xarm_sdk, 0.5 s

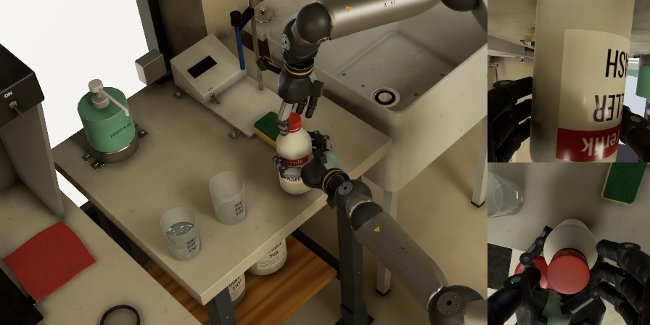R 654 -408 215, 14 -3 -99, -45 -89 -3, 52, tips 0 -36 145, 23 34 147, 0 34 147, -23 34 147. L 649 -409 108, 50 -82 -27, 85 52 0, 71, tips 0 51 145, 23 -38 147, 0 -38 147, -23 -37 147. Camera 572 833 1465, 11 -66 -74, -99 -4 -11
right.set_servo_cartesian([654.2, -408.3, 215.4, -178.1, -8.1, -27.1])
right.set_gripper_position(353)
right.move_thumb(0.0, -36.0, 145.0)
right.move_index(23.0, 34.4, 146.6)
right.move_middle(0.0, 34.0, 146.7)
right.move_ring(-23.0, 34.4, 146.6)
left.set_servo_cartesian([649.1, -408.6, 108.1, 180.0, 74.5, 121.3])
left.set_gripper_position(478)
left.move_thumb(0.0, 50.6, 144.6)
left.move_index(23.0, -37.6, 146.6)
left.move_middle(0.0, -38.1, 146.7)
left.move_ring(-23.0, -37.4, 146.8)

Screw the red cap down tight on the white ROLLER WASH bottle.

right.set_servo_cartesian([654.7, -409.3, 213.5, -183.6, -8.2, 7.9])
right.set_gripper_position(351)
right.move_thumb(0.0, -36.3, 145.2)
right.move_index(23.0, 34.3, 146.7)
right.move_middle(0.0, 33.5, 146.2)
right.move_ring(-23.0, 34.7, 145.9)
left.set_servo_cartesian([649.2, -408.7, 108.2, 179.5, 74.7, 120.8])
left.set_gripper_position(378)
left.move_thumb(0.0, 20.3, 140.7)
left.move_index(23.0, -19.9, 143.5)
left.move_middle(0.0, -18.7, 143.6)
left.move_ring(-23.0, -19.2, 143.6)
